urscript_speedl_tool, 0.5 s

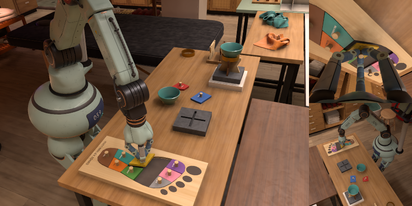R -90 668 635, 0 100 -1, 96 -1 -30, 6, tips 0 -10 146, 10 5 146, -10 6 146. Base. Camera 1570, -4 58 81, 100 7 0

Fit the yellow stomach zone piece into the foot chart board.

speedl(in_tool([0.002, -0.003, 0.008, -0.02, -0.01, 0.07]), a=5)
rq_move(251)
set_thumb([0.000, 0.000, 0.000])
set_index([0.000, 0.000, 0.000])
set_middle([0.000, 0.000, 0.000])
set_base([0.000, 0.000, 0.000])
